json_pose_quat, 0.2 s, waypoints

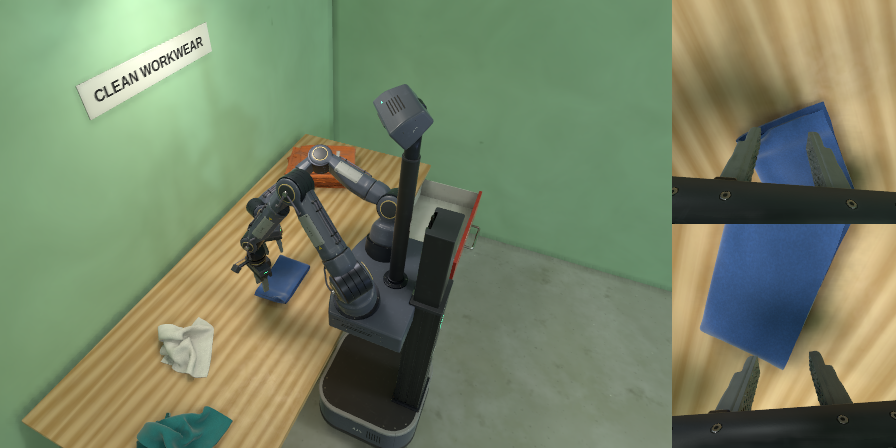R 486 5 902, -16 -6 -98, 87 46 -18, 48. L 435 178 903, -6 4 -100, 89 -45 -7, 45. Base. Camera -270 1014 2184, 31 -66 -68, -91 -42 -1
{"right": {"position": [0.486, 0.005, 0.902], "rotation": [0.054, -0.516, -0.852, 0.070], "gripper": 0.048}, "left": {"position": [0.435, 0.178, 0.903], "rotation": [0.033, -0.851, -0.524, 0.013], "gripper": 0.045}, "base": [0.000, 0.000, 0.000]}

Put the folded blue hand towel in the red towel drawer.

{"right": {"position": [0.485, -0.007, 0.899], "rotation": [0.056, -0.575, -0.813, 0.070]}, "left": {"position": [0.446, 0.169, 0.899], "rotation": [0.046, -0.814, -0.578, 0.029], "gripper": 0.050}}
